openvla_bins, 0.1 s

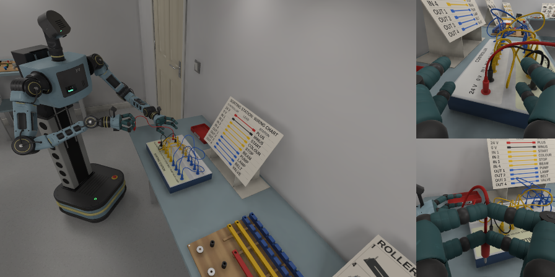R -388 -89 1183, 95 -2 30, 25 58 -77, 0, tips 19 -4 109, 19 7 110, -19 6 108, -19 -7 108. L -241 -67 1348, 69 52 -50, -71 35 -61, 85, tips 19 51 131, 19 -50 131, -19 -50 131, -19 50 131. Base. Camera 862, 9 -81 -58

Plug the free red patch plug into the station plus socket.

135 133 136 128 128 128 0 128 129 127 128 126 126 128 126 126 128 130 126 120 119 130 128 128 128 193 128 128 128 128 128 128 128 128 128 128 128 128 128 128 128
